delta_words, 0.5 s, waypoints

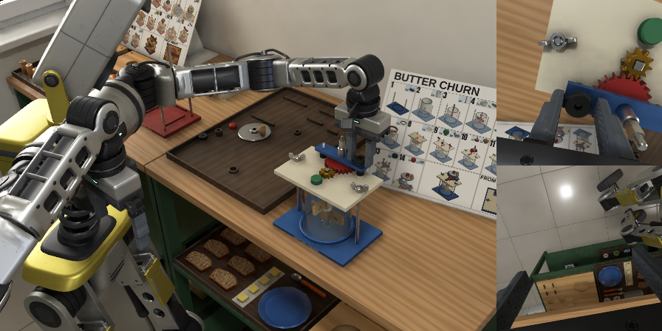R -260 638 747, 0 100 0, -71 0 70, 110. L 193 760 1073, 0 100 0, -74 0 68, 33. Base. Camera 970, -4 58 81, 100 7 0

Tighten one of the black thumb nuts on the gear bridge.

R right 0 L up 1 ccw 47 close 1 B500500500
